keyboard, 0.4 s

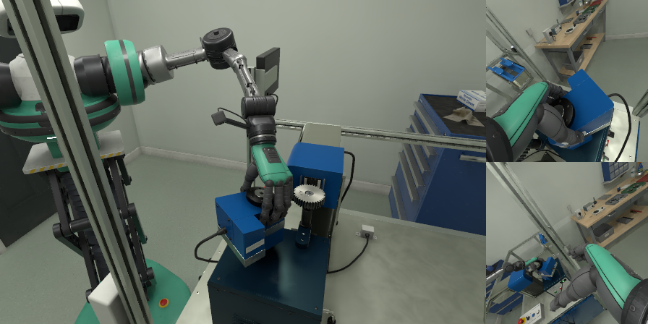R -404 119 385, 74 47 48, 51 7 -86, 96, tips 15 -12 123, 21 106 124, 4 106 125, -13 107 122, -28 104 102. L 23 378 453, -23 96 -14, -49 1 87, 72, tips 19 3 124, 23 -84 128, 2 -83 131, -16 -81 125, -31 -83 110. Camera 1491, -1 50 87, 100 2 0

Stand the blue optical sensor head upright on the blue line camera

L> r6 w1 x15 little 1 -1 0
